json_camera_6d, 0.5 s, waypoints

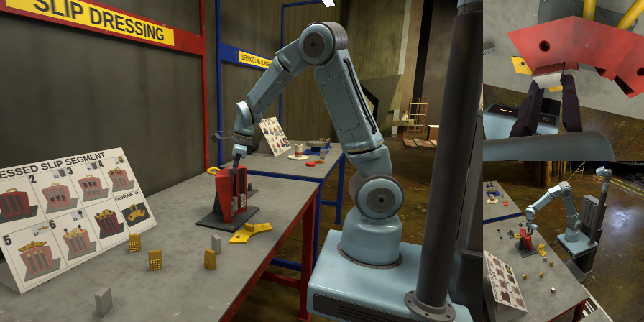R -24 24 1011, -24 95 21, -1 -22 98, 25. Base. Camera 440, 0 -98 -22
{"arm": {"position": [-0.024, 0.024, 1.011], "rotation": [-0.971, -0.232, -0.060, -0.009, -0.216, 0.976], "gripper": 0.025}, "base": [0.000, 0.000, 0.000]}

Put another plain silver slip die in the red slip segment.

{"arm": {"position": [-0.023, 0.084, 1.025], "rotation": [-0.971, -0.233, -0.061, -0.009, -0.215, 0.977], "gripper": 0.000}, "base": [0.000, 0.000, 0.000]}
